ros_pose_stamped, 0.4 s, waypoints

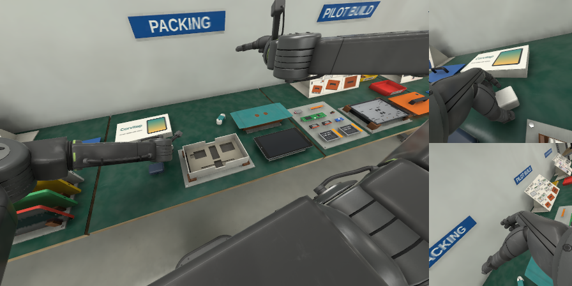R 518 -337 384, 92 28 -27, 29 -96 -2, 81, tips 13 -10 103, 18 89 104, 3 89 105, -11 90 102, -24 88 86. L 569 -3 22, 28 -27 -92, -85 -52 -10, 38, tips 12 -5 104, 12 -74 105, 5 -36 62, -8 -34 56, -18 -33 50. Base. Camera 123 -34 525, 58 -27 -77, -43 -91 0
right_pose: {position: {x: 0.5184, y: -0.3370, z: 0.3837}, orientation: {x: -0.789, y: -0.110, z: -0.597, w: 0.097}}
right_gripper: {position: 0.0806}
right_thumb: {thumb_x: 0.0125, thumb_y: -0.0103, thumb_z: 0.1033}
right_index: {index_x: 0.0178, index_y: 0.0890, index_z: 0.1043}
right_middle: {middle_x: 0.0033, middle_y: 0.0895, middle_z: 0.1053}
right_ring: {ring_x: -0.0106, ring_y: 0.0899, ring_z: 0.1022}
right_little: {little_x: -0.0236, little_y: 0.0878, little_z: 0.0858}
left_pose: {position: {x: 0.5694, y: -0.0034, z: 0.0222}, orientation: {x: 0.852, y: -0.485, z: 0.191, w: 0.051}}
left_gripper: {position: 0.0377}
left_thumb: {thumb_x: 0.0123, thumb_y: -0.0047, thumb_z: 0.1043}
left_index: {index_x: 0.0124, index_y: -0.0738, index_z: 0.1053}
left_middle: {middle_x: 0.0053, middle_y: -0.0362, middle_z: 0.0625}
left_ring: {ring_x: -0.0084, ring_y: -0.0338, ring_z: 0.0556}
left_little: {little_x: -0.0175, little_y: -0.0331, little_z: 0.0499}
base: {forward: 0.0000, left: 0.0000, turn_left: 0.000}

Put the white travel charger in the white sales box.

right_pose: {position: {x: 0.5186, y: -0.3370, z: 0.3837}, orientation: {x: -0.789, y: -0.110, z: -0.597, w: 0.097}}
left_pose: {position: {x: 0.5696, y: -0.0032, z: 0.0222}, orientation: {x: 0.852, y: -0.485, z: 0.191, w: 0.051}}
left_gripper: {position: 0.0175}
left_thumb: {thumb_x: 0.0123, thumb_y: -0.0162, thumb_z: 0.1043}
left_index: {index_x: 0.0124, index_y: -0.0616, index_z: 0.1053}
left_middle: {middle_x: 0.0053, middle_y: -0.0362, middle_z: 0.0626}
left_ring: {ring_x: -0.0085, ring_y: -0.0340, ring_z: 0.0561}
left_little: {little_x: -0.0172, little_y: -0.0331, little_z: 0.0500}
